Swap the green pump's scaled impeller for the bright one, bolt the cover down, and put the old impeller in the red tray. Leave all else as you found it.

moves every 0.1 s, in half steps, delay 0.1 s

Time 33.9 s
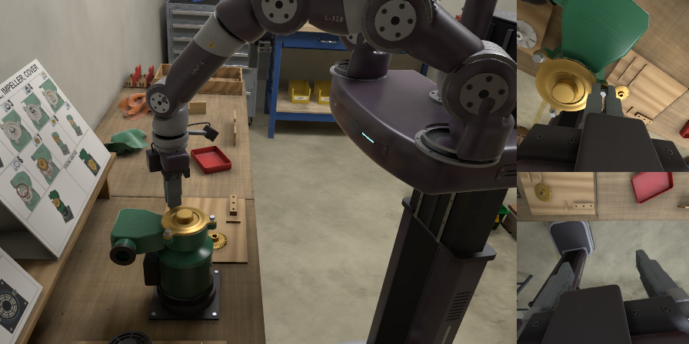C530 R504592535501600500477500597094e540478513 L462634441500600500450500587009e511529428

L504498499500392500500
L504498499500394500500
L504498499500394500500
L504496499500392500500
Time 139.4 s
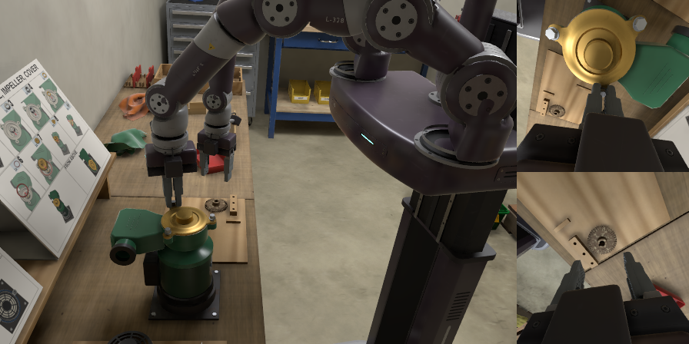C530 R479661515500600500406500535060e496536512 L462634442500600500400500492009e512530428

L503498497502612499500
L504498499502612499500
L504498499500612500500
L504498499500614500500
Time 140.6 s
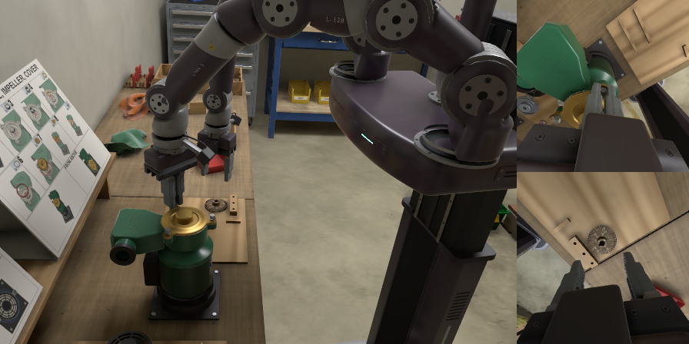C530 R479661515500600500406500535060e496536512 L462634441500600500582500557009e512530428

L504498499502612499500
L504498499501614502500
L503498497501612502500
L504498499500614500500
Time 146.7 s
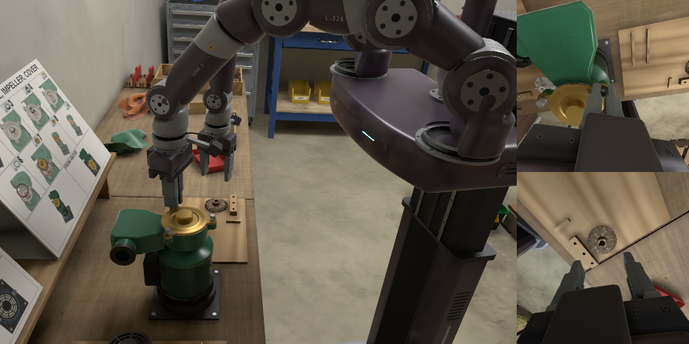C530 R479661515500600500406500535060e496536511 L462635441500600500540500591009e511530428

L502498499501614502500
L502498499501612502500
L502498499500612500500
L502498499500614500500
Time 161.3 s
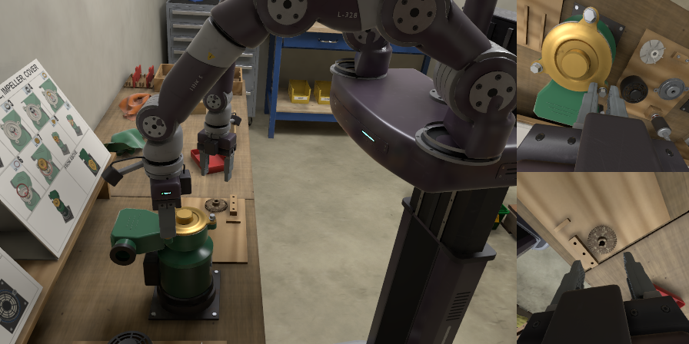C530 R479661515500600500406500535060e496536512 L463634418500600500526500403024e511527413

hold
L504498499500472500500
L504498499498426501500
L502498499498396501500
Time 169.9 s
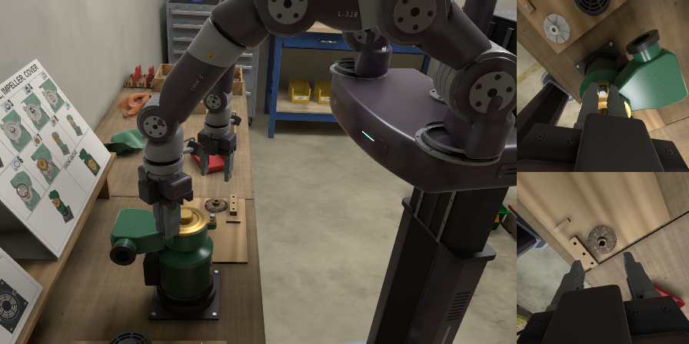C530 R479661515500600500406500535060e496536512 L463634418500600500412500547017e511527413

L502498499498388501500
L504498499500388500500
L504498499500386500500
L502500499500394500500
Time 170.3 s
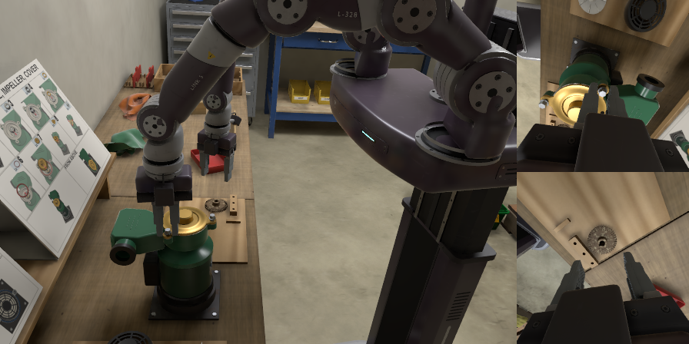C530 R479661515500600500406500535060e496536512 L463634418500600500404500473017e511527414

L502500499500436500500
L504498499500478500483
hold
L502498499
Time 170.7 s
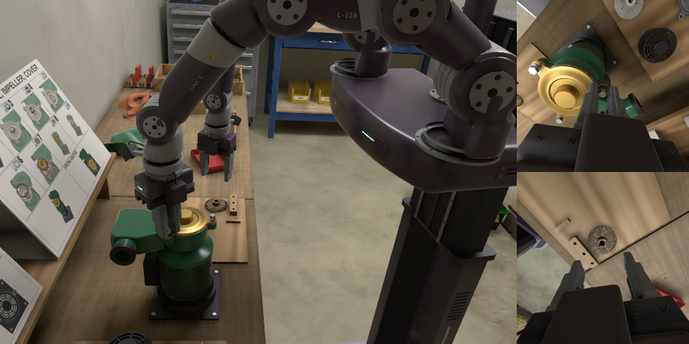C530 R479661515500600500406500535060e496536512 L463634418500600500430500429009e511527414

hold
L502498499501510502500
L502498499501550502500
L502498499500592500500
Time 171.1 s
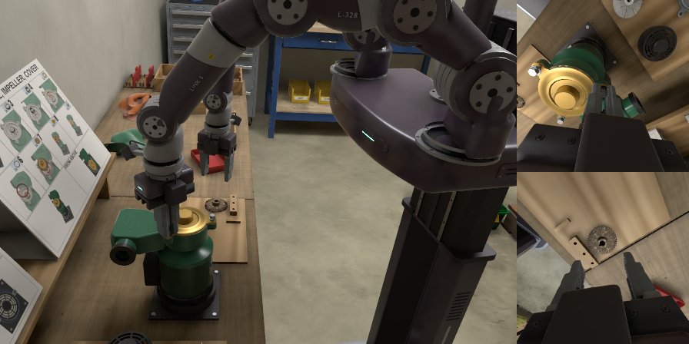C530 R479661515500600500406500535060e496536512 L463634418500600500419500442009e511527414

L502498499500610500500
L502498499501610502500
L504498499502614499500
L504498499502614499500
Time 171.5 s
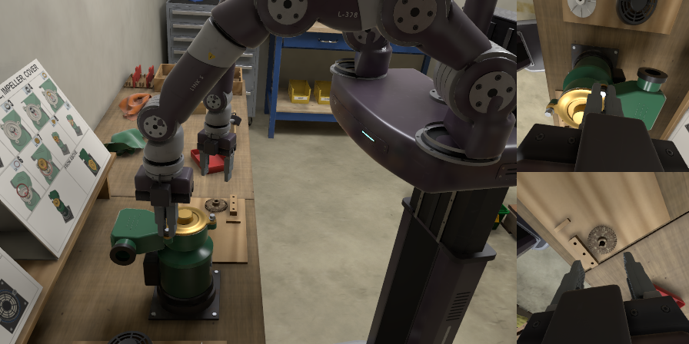C530 R479661515500600500406500535060e496536512 L463634418500600500401500513009e511527414

L504498499500612500500
L504498499500612500500
L504498499502614499500
L504498499502614499500
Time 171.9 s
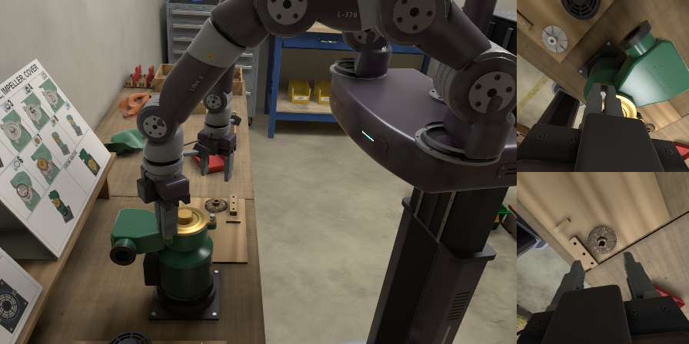C530 R479661515500600500406500535060e496536512 L463634418500600500446500584009e511527414

L504498499500614500500
L504498499500612500500
L504498499500612500500
L504498499500614500500
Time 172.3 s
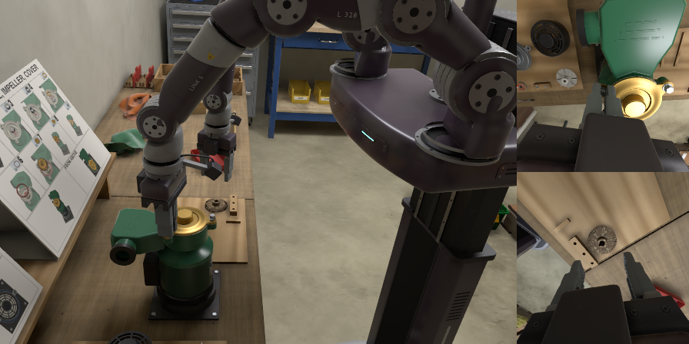C530 R479661515500600500406500535060e496536512 L463634418500600500540500592009e511527414

L504498499502614499500
L504498499502612499500
L504498499501614502500
L504498499501614502500
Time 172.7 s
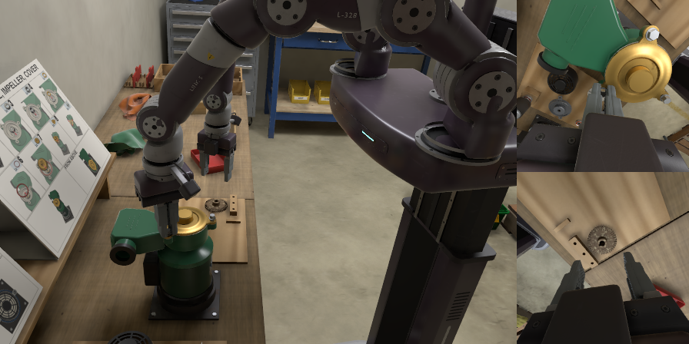C530 R479661515500600500406500535060e496536512 L463634418500600500596500528009e511527414

L504498499500612500500
L504498499500614500500
L504498499500614500500
L504498499502612499500
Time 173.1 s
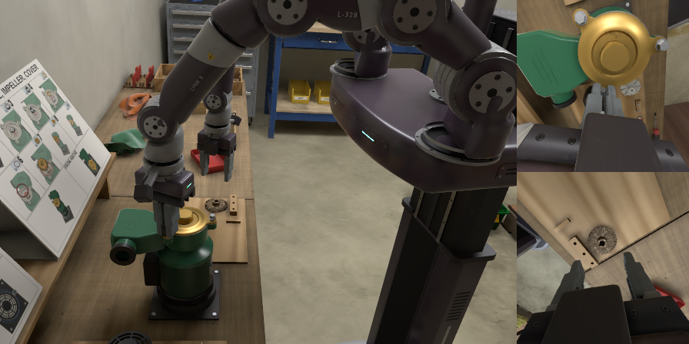C530 R479661515500600500406500535060e496536512 L463634418500600500584500445009e511527414

L504498499502614499500
L504498499500606500500
L502498499501564502500
L502498499500524500500
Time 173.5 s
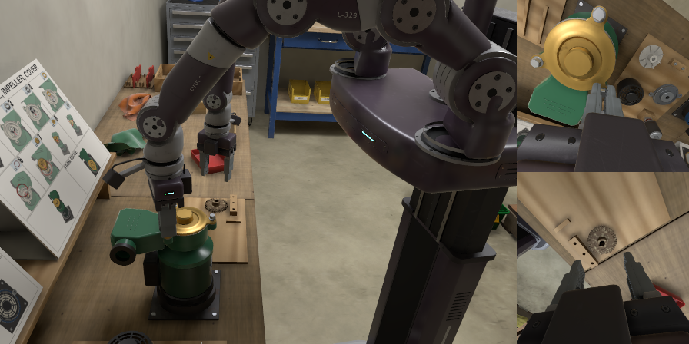C530 R479661515500600500406500535060e496536512 L463635418500600500527500404009e511527414

L502498499500504500500
hold
L502498499500500500514
L502498499500500500508
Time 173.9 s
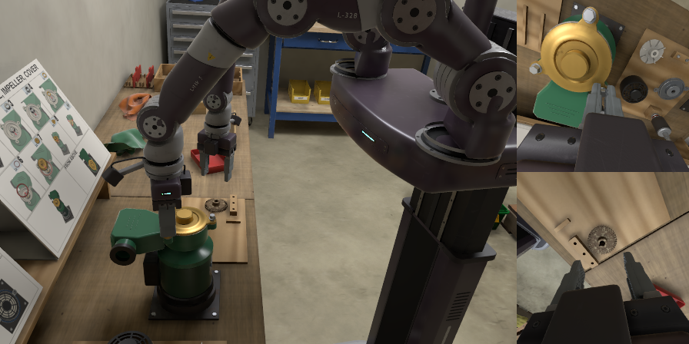C530 R479661515500600500406500535060e496536512 L463635418500600500525500403011e511527414

hold
hold
L503498497501492502500
L503498497501452502500
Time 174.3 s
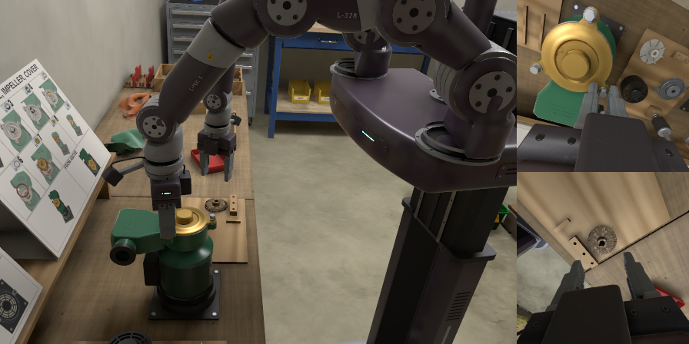C530 R479661515500600500406500535060e496536512 L463634418500600500528500404017e511527414

L504498499500408500500
L504498499500390500500
L502498499500386500500
L502498499499386498500
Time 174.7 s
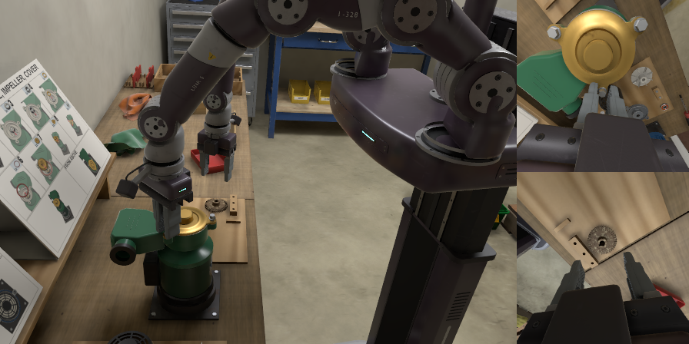C530 R479661515500600500406500535060e496536512 L463634418500600500587500451017e511527414

L502498499499386498500
L502498499500388500500
L503498497500388500500
L503498497500386500500
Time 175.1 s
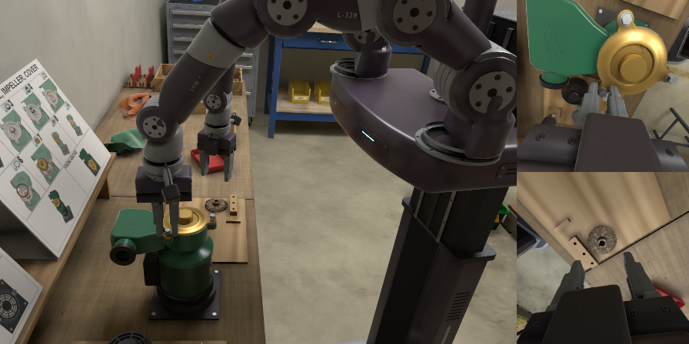C530 R479661515500600500406500535060e496536512 L463634418500600500594500535017e511527413

L504498499498386501500
L502498499498388501500
L502498499500388500500
L504500499502386499500
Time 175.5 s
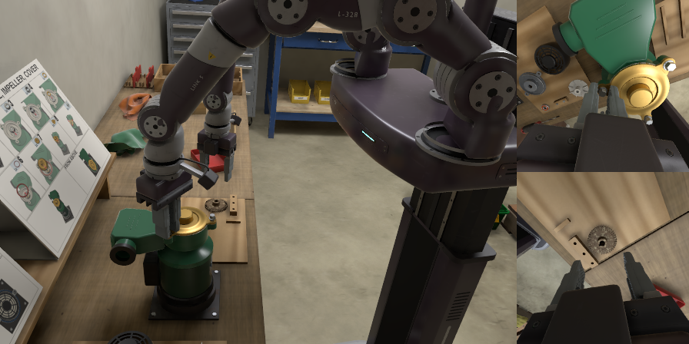C530 R479661515500600500406500535060e496536512 L463634418500600500534500594017e511527414

L504500499500386500500
L502498499500388500500
L502498499500388500500
L503498497500386500500
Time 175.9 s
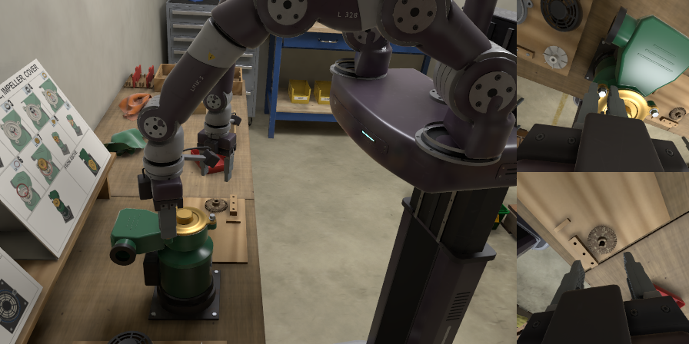C530 R479661515500600500406500535060e496536512 L463635418500600500449500586017e511527414

L504498499500386500500
L502498499500388500500
L502498499500388500500
L502498499500386500500
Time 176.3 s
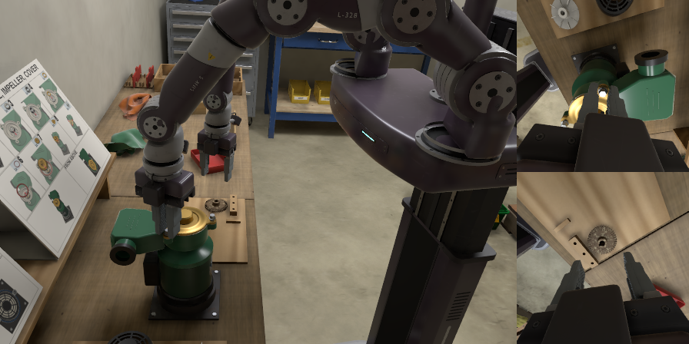C530 R479661515500600500406500535060e496536512 L463635418500600500401500516017e511527414

L502498499500388500500
L503498497500388500500
L503498497498394501500
L502498499498436501500
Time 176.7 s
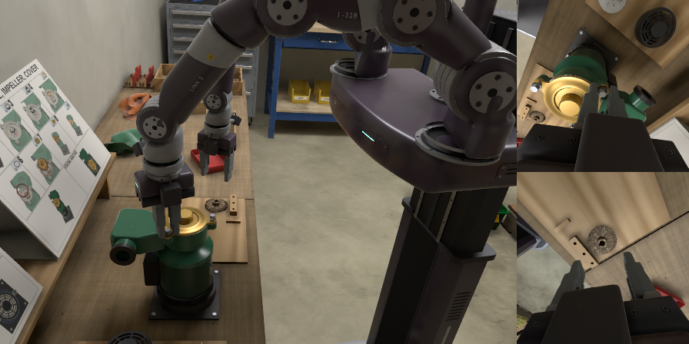C530 R479661515500600500406500535060e496536512 L463634417500600500422500437017e511527414

L502498499500476500483
hold
hold
hold
hold
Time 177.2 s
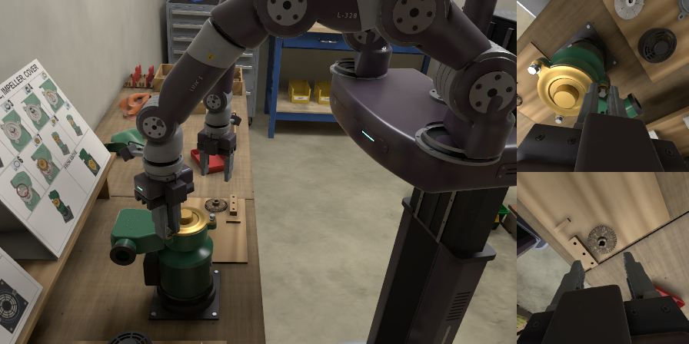C530 R479661515500600500406500535060e496536512 L463634418500600500429500429017e511527414

hold
hold
hold
L502498499500508500500
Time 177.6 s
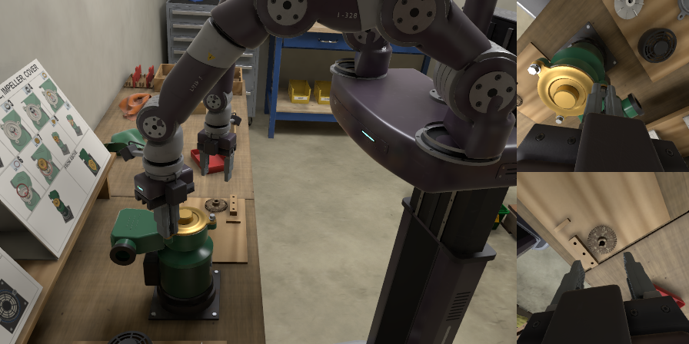C530 R479661515500600500406500535060e496536512 L463634418500600500429500429009e511527414

L502498499501550502500
L502498499501592502500
L502498499502608499500
L504498499502612499500
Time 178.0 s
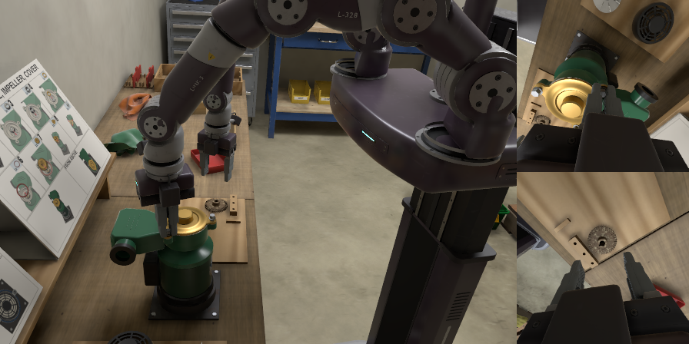C530 R479661515500600500406500535060e496536512 L463634418500600500402500481009e511527414

L504498499500612500500
L504498499500614500500
L504498499502614499500
L504498499502614499500
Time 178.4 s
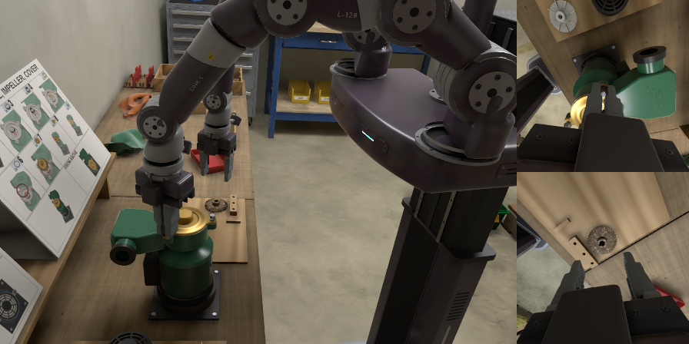C530 R479661515500600500406500535060e496536512 L463635418500600500422500563009e511527414

L504498499500612500500
L504498499500612500500
L504498499500614500500
L504498499502614499500
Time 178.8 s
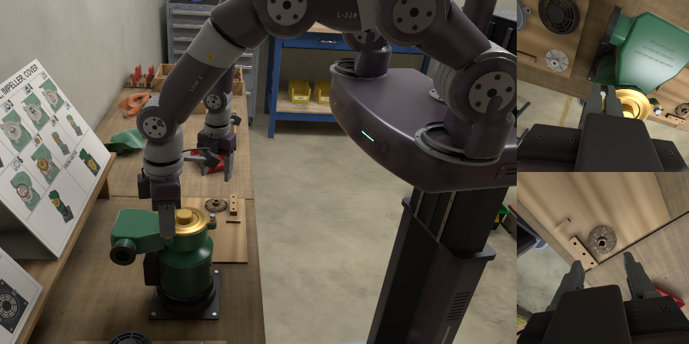C530 R479661515500600500406500535060e496536512 L463635418500600500486500599009e511527414

L504498499502614499500
L504498499501614502500
L504498499501614502500
L504498499500612500500
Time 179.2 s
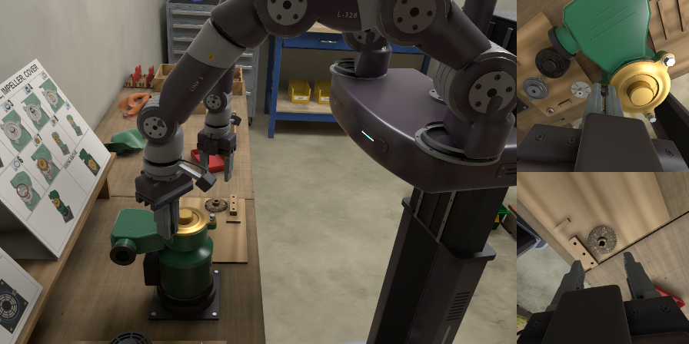C530 R479661515500600500406500535060e496536512 L463635418500600500575500566009e511527414

L504498499500612500500
L504498499500614500500
L504498499500612500500
L504498499500614500500
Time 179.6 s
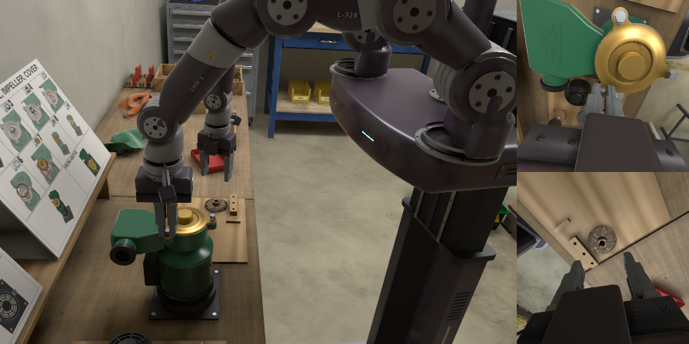C530 R479661515500600500406500535060e496536512 L463635418500600500600500496009e511527414

L504498499502614499500
L504498499502614499500
L504498499500614500500
L502498499501604502500
